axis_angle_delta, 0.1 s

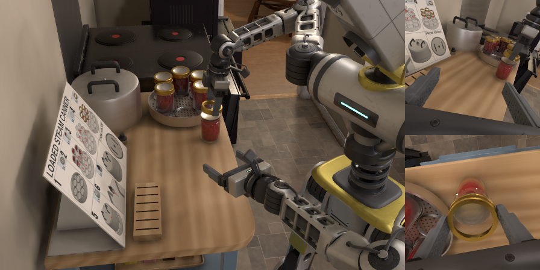R 136 -506 128, 12 -5 -99, 35 94 0, 70. L 310 -202 178, 0 -98 -18, -100 0 0, 94. Base. Camera 840 490 891, -45 -67 -59, -83 55 1

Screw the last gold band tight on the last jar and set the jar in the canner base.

right position: -0.1 -0.1 -0.3; rotation: -0.13 0.85 -0.52 0.1; gripper: 5.7
left position: 0.0 0.0 0.0
base: 0.0 0.0 0.0
